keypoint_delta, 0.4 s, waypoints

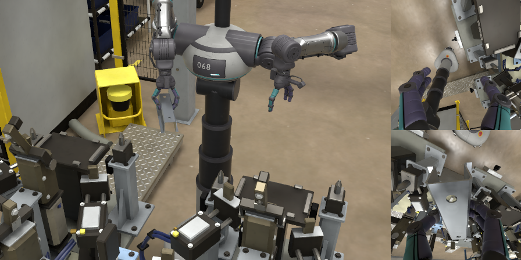R -81 795 1261, 3 97 -25, 99 1 17, 28, tips 0 -21 95, 8 18 96, -8 18 96. L 247 754 1216, 0 100 0, -70 0 -71, 70, tips 0 41 96, 8 -40 97, -8 -40 97. Camera 1931, 0 57 82, 100 -1 0

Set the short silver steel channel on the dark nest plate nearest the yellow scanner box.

R456495514482496509451496472t500537475i500467480m500466480 L500500500497500497504500503t500500500i500500500m500500500
